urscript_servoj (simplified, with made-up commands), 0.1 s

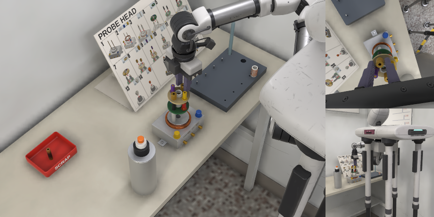R joints 64 111 -82 128 -69 84 160, 603 20 189, 0 0 -100, -99 11 0, 25. Torso joints 687. Base. Camera -97 766 1258, 48 -45 -76, -70 -72 -1
servoj([1.1243, 1.9314, -1.4281, 2.2314, -1.1960, 1.4610, 2.7889])
rq_move(197)
set_torso([0.687])
set_base([0.000, 0.000, 0.0000])

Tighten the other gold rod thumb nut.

servoj([1.1265, 1.9349, -1.4268, 2.2324, -1.1951, 1.4602, 2.8017])
rq_move(182)
